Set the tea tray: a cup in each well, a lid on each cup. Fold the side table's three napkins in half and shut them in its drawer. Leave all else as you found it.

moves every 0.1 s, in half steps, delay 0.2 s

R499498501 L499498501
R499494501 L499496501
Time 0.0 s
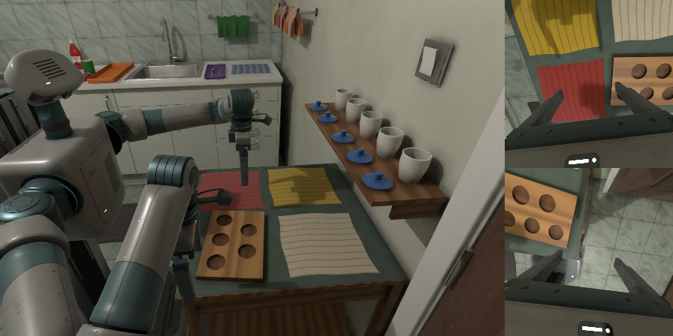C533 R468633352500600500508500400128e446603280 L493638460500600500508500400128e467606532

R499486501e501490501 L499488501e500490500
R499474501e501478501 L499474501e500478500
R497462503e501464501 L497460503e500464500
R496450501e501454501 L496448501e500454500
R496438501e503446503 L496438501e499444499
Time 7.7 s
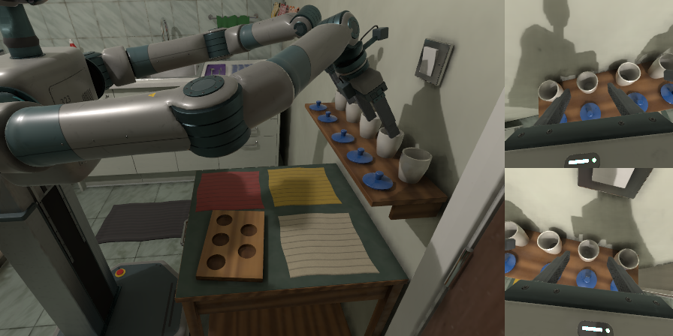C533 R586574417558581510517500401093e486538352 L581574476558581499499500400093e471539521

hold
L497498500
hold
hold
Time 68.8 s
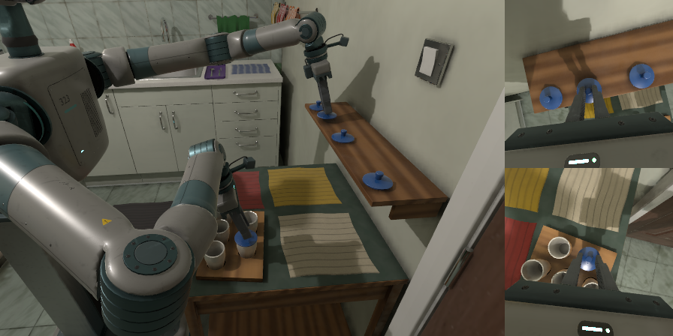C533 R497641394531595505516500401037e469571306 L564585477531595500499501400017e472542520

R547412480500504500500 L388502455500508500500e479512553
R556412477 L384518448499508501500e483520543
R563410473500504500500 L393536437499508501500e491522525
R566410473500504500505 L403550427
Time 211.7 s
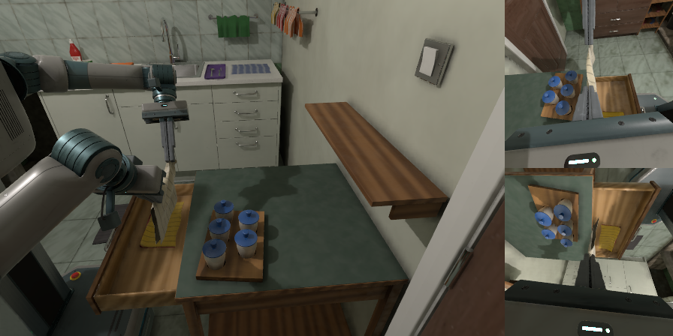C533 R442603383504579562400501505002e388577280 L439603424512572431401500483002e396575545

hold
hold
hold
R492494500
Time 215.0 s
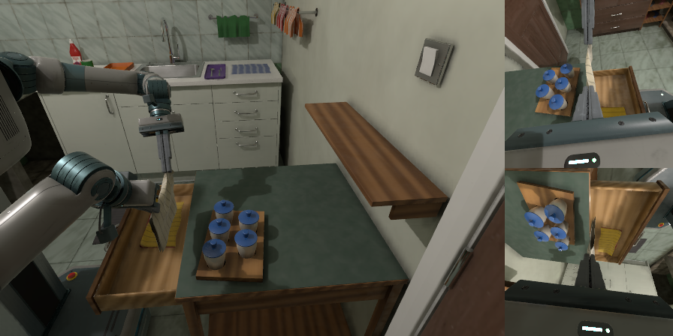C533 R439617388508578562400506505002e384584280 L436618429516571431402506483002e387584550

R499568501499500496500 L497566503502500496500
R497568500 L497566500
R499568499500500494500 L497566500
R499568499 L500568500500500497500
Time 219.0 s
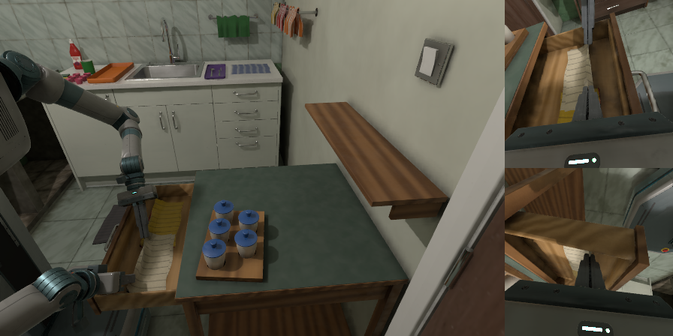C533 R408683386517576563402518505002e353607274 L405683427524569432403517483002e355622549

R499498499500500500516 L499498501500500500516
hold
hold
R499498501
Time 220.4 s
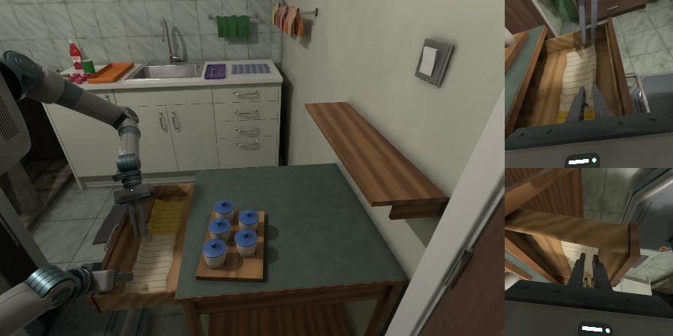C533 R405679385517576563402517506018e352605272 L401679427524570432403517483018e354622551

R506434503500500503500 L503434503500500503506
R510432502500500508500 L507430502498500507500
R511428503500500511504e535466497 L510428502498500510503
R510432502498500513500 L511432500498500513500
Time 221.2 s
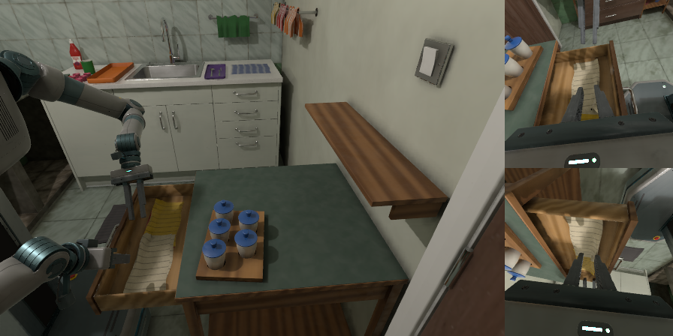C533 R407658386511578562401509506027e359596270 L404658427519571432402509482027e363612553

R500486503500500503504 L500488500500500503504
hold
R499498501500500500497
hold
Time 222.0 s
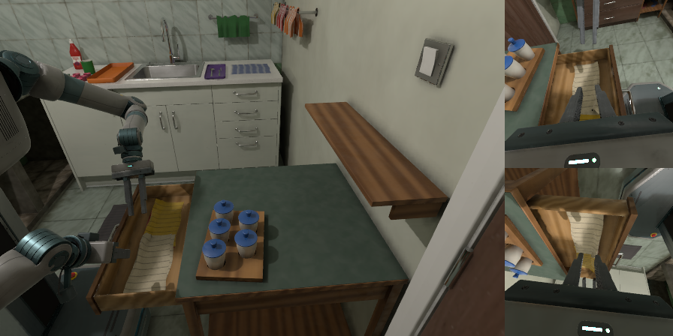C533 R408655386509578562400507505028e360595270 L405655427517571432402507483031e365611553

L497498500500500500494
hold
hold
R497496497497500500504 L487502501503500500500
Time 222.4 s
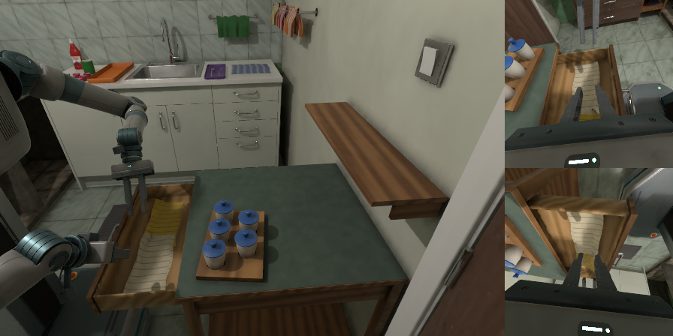C533 R408655386509578562400507505028e360595270 L405655427517571432402507483028e365611553

R499492490496500501512 L476506501508502500494
R500488483493498501500 L456512500516502502500
R503482475490498501513 L441518501523502503495
R505476465487496501500 L424524501530504505500
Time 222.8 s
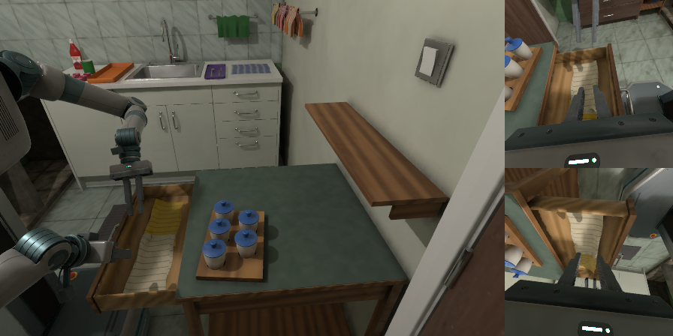C533 R408654384508579561400507505040e360594270 L402656427516574434402507484022e366611552

R505470456483496502517 L409526501535504505494
R508464448482494504500 L399528505538506505500
R508460442479494504517 L395528506541506505497e540536426
R513458438476494504500 L397530508541506505500e540540417
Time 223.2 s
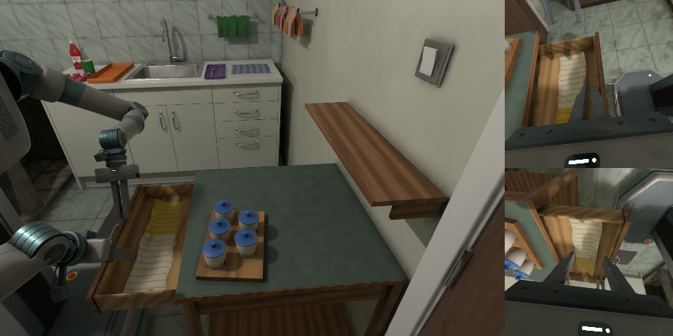C533 R409650378506584554400506502070e362589268 L388661427513585449401507487011e369616545

R513456438476494504516 L401534506539504507500
R514458439476494504500 L415548507532504505500
R511458439476494504513 L432562504525504503500
R508462442477494505500 L453574503
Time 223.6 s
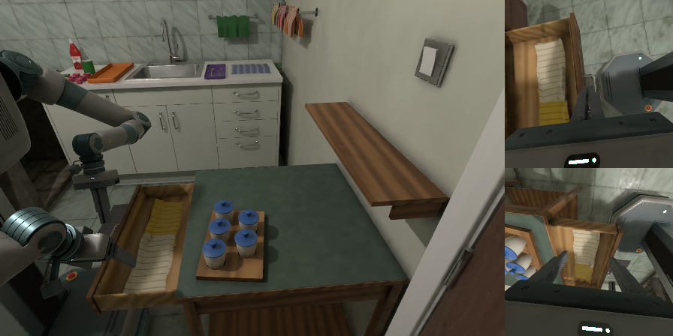C533 R411643367503590543400504498103e364583267 L372667428509594468401506491005e373624531

R505464448479496504508 L470578501507502502504
R504468455483496502500 L482578501503500500504
R504472463484496501504 L486574500501500501504
R503478472489498503500 L490562501500500500497
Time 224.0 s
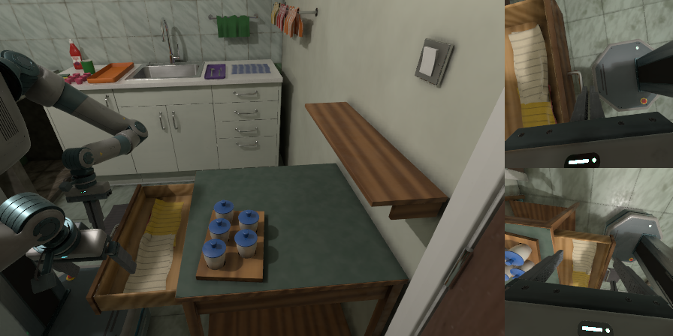C533 R413637358500595531400501495124e366579267 L365679428507596474400506493009e368630528

R502482482491498503500 L493548501
R502490490 L496528501
hold
hold
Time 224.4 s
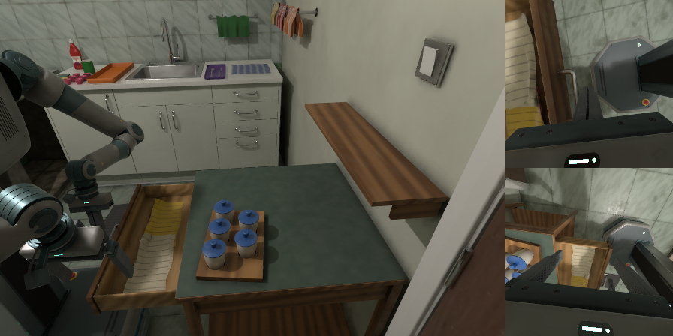C533 R414634354498596526400500493128e367577267 L364689428507596474400506493002e364632529

L497500503
hold
hold
L507498502
L515496505
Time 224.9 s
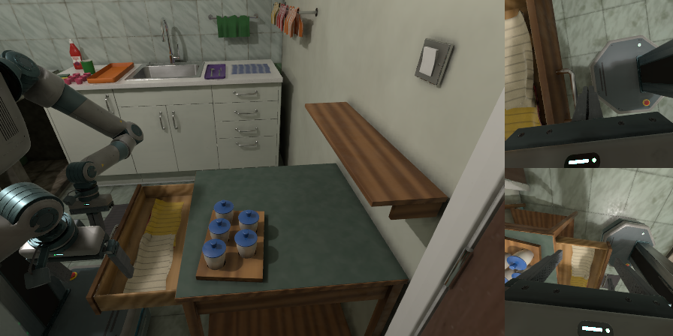C533 R414634353498597526400500493128e367577267 L364689428507596474400506493002e364632530

L522496506
L525494506501500501500
L530496505
L535496505
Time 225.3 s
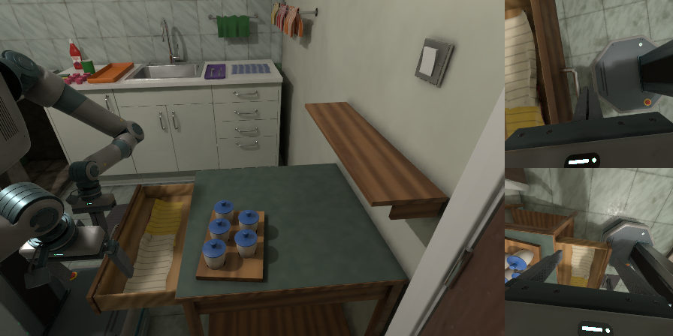C533 R414634354498597526400500493128e367577267 L367689429507596474400506493002e365631530

L548496507
L556496507
L562498507e531472506
L565498507
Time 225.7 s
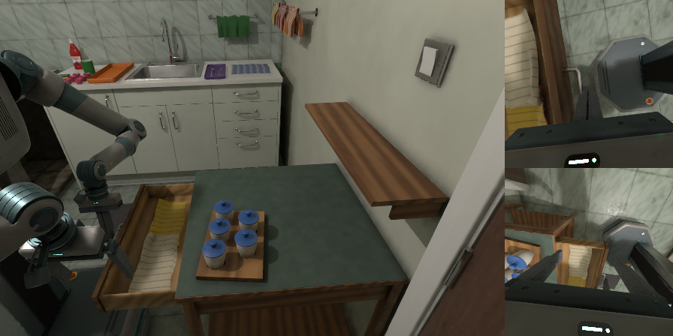C533 R414634353498597526400500493128e367577267 L374689429506597475400505494001e369628531

L564498506
L565496507
L564496506
L566496506
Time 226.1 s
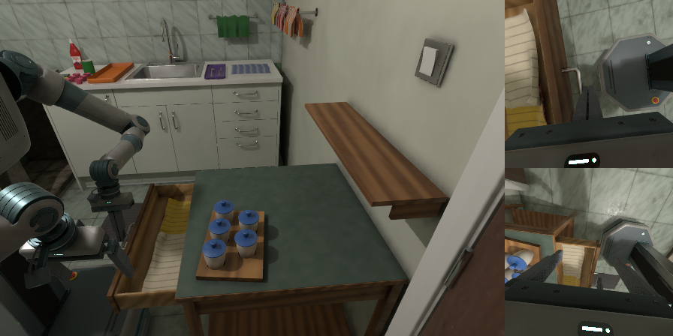C533 R414634354498597526400500493128e367577267 L384689430506597475400504494001e373624532

L566496506
L566496506
L565496504
L565496504
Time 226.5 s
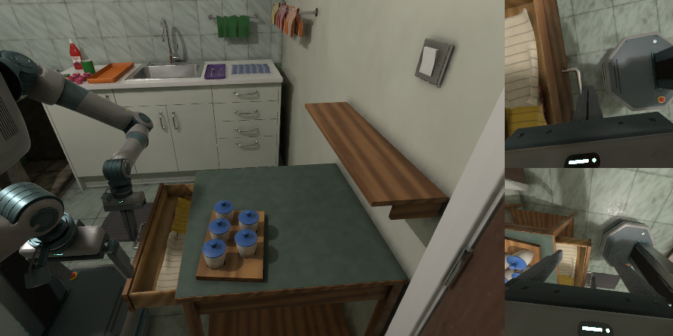C533 R414634354498597526400500493128e367577267 L394689431506597475400504493001e377620532

L565498504
L564498506
L565496507
L566496509
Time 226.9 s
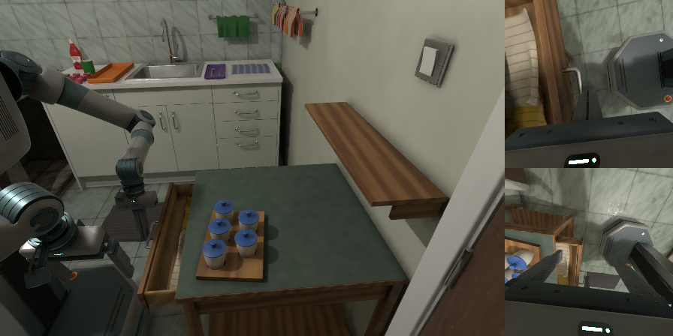C533 R414634354498597526400500493128e367577267 L405689432506597475400504493001e381618531

L568494507
L566494506
L566494506
L564494506
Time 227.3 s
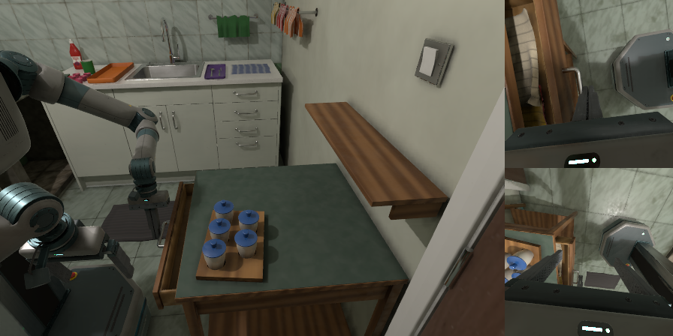C533 R414634353498597526400500493128e367577267 L415689432506597475400504493001e384615529

L555496506
L548496504
L531496504
hold
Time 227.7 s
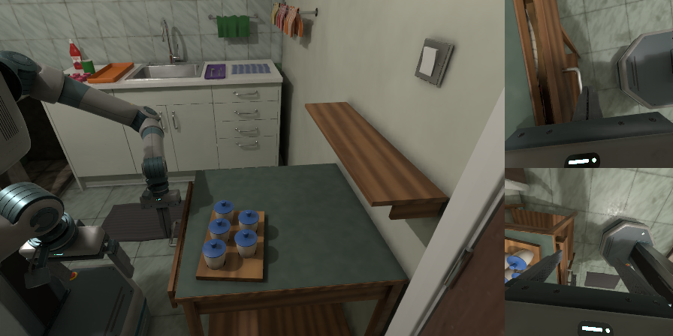C533 R414634354498597526400500493128e367577267 L425689433506597475400504493001e387613528

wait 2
L501496501
L504496502
L507496502
L510496502
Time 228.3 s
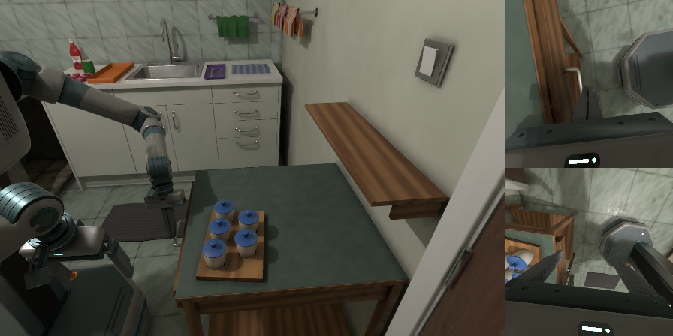C533 R414634353498597526400500493128e367577267 L427689433506597475400505493001e388613527

L510496502
L511496500
L511496500
L511496500
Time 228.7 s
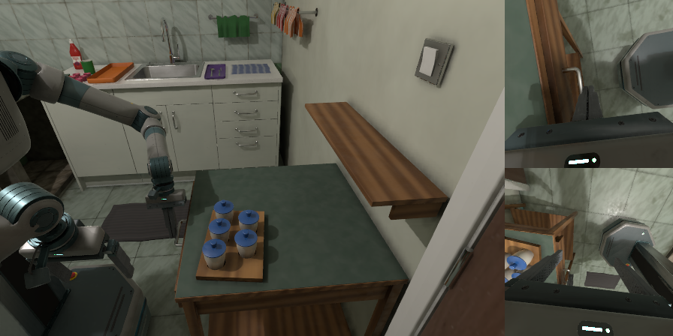C533 R414634353498597526400500493128e367577267 L428689433506597475400505493001e388612527

L511496500
L511494500
L511494500
L511494500497498497500
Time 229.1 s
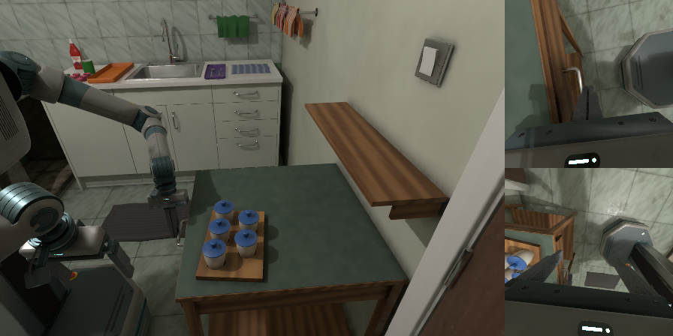C533 R414634354498597526400500493128e367577267 L430689433506597475400505493001e389612526

L513496502
L513496502
L513496502
L513496502
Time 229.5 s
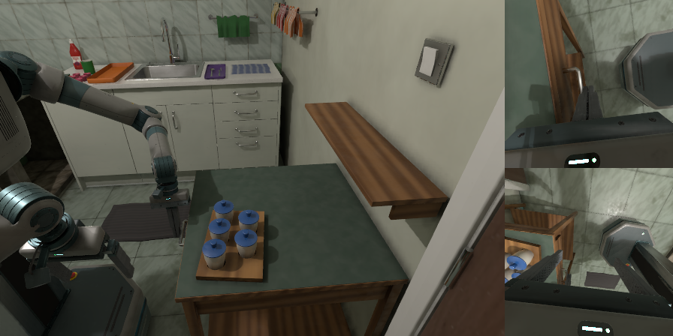C533 R414634354498597526400500493128e367577267 L432689433507596474400505493001e389612526

L513496502
L513496502
L516496502
L499498501500500500500
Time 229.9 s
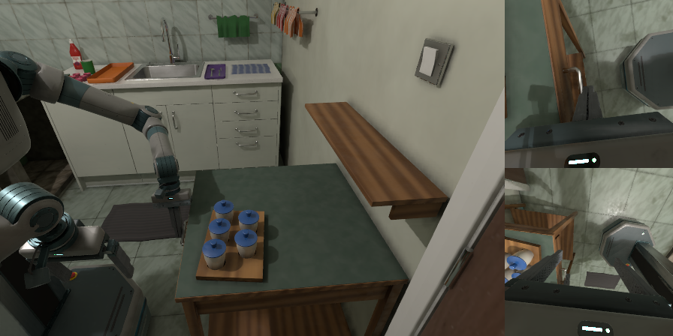C533 R414634354498597526400500493128e367577267 L433689434507596474400505493001e390612526

L499498501500500497500
hold
L500498500500498497500
hold
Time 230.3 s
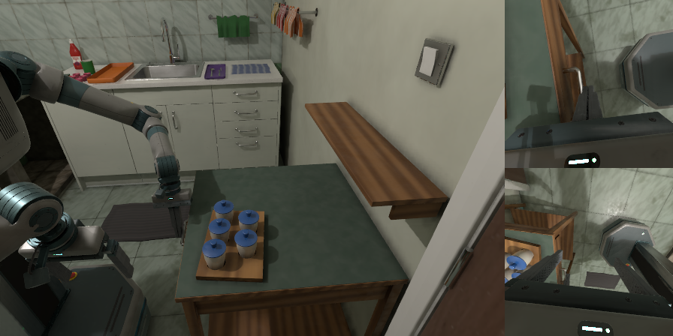C533 R414634354498597526400500493128e367577267 L433689434506596474400505493001e390612526

hold
L490488501
L479476504
L460462508
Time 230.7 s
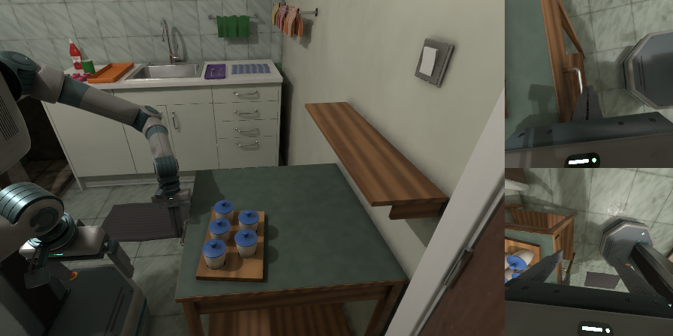C533 R414634354498597526400500493128e367577267 L433689434507596474400505493001e389612526

L445450514499500499507
L433440520
L429434529500500500524
L434428544
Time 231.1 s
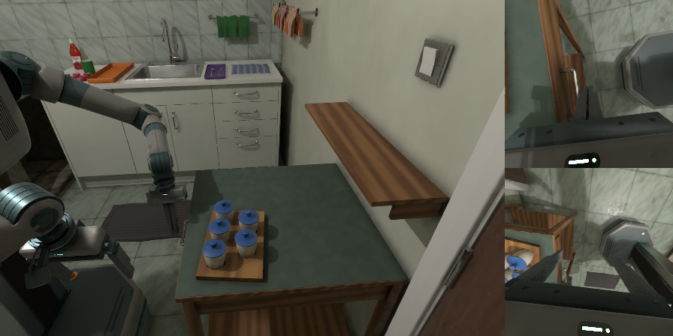C533 R414634353498597526400500493128e367577267 L427682435508596474400506492002e387610531

L442424561500500503540
L453422575501500504537
L461420587500500506535
L467418590
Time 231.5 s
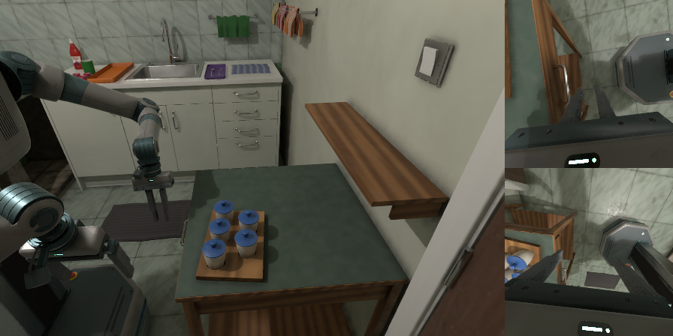C533 R414634353498596526400500493128e367577267 L416670442508596474401506492051e383604542

L465420591500502506525
L465420591
L468420591500502506519
L471424586
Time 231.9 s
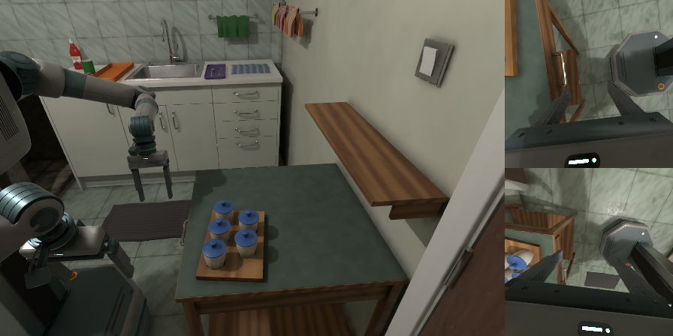C533 R414634354498597526400500493128e367577267 L411657457506596474400504492101e376594556

L476432576500500506508
L479446559
L485460542
L491476525
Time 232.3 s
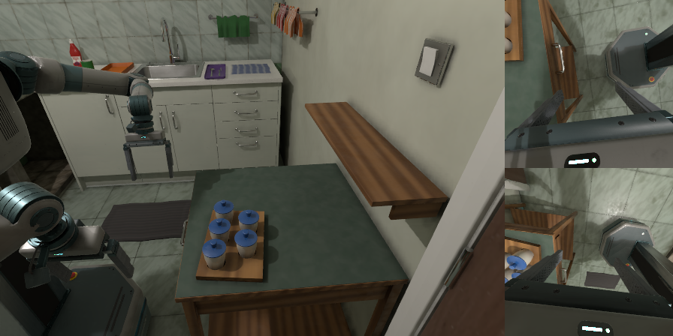C533 R414634354498597526400500493128e367577267 L406645471504596474400502493128e368584566

hold
hold
hold
hold
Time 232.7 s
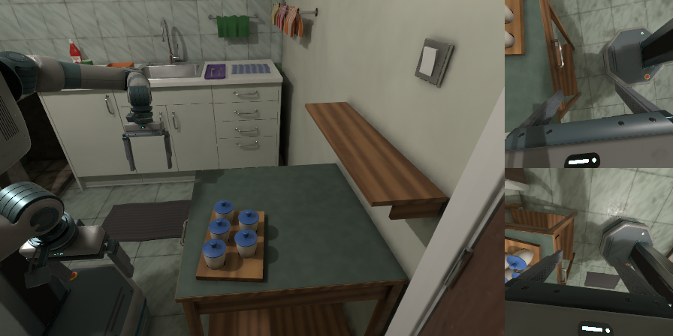C533 R414634354498597526400500493128e367577267 L405641475503596474400501493128e366581569

hold
hold
hold
hold
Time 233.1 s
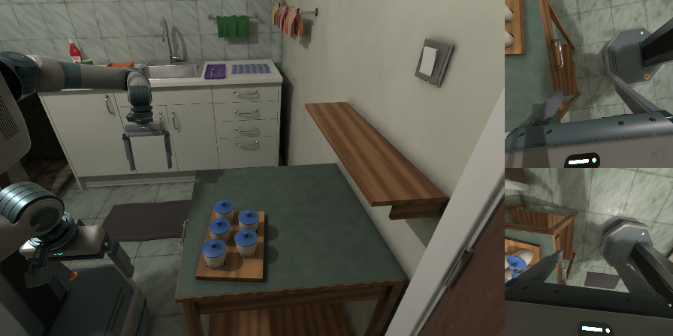C533 R414634354498597526400500493128e367577267 L405641475503596474400501493128e366581569

hold
hold
hold
hold
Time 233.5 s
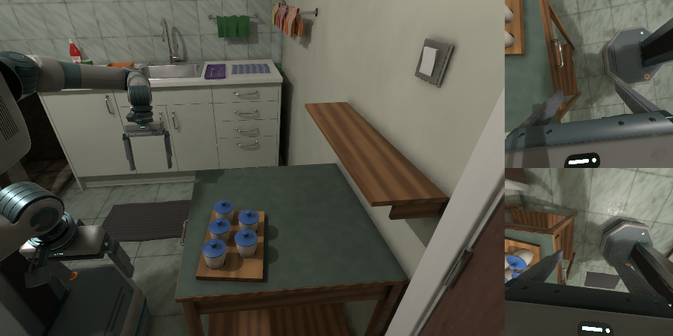C533 R414634354498597526400500493128e367577267 L405641475503596474400501493128e366581569

done
